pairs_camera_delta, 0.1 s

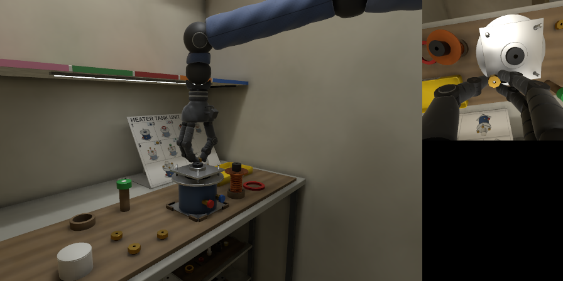R -41 51 802, -1 99 17, -80 9 -59, 15, tips 0 -19 177, 15 19 178, -15 18 178. Base. Camera 344, 1 -99 -17

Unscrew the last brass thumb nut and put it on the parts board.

position x=+0 y=+0 z=-1 rotation rx=+0.3 ry=-23.8 rz=-4.1 grip=-15 thumb thumb_x=+0 thumb_y=+18 thumb_z=-8 index index_x=+0 index_y=-13 index_z=-5 middle middle_x=+0 middle_y=-12 middle_z=-5
